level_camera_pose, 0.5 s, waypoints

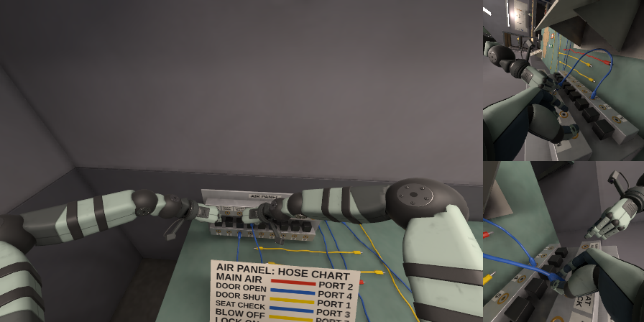R 39 574 386, 9 91 41, -99 5 11, 2, tips 13 28 105, 13 47 106, 6 38 53, -9 36 47. L -109 541 378, 5 86 50, -99 0 10, 16, tips 12 -19 104, 13 -60 106, 5 -36 62, -9 -34 55. Base. Camera 1593, 0 58 82, 100 0 0
R510643346509591541401505511002t500500500i500500500m500500500r500500500 L473635344505586550401500510016t500500500i500500500m500500500r500500500 B500500500

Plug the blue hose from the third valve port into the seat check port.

R509644346507590543400504508000t502509498i501490497r500499501 L473635345505587550401500510016t500499500
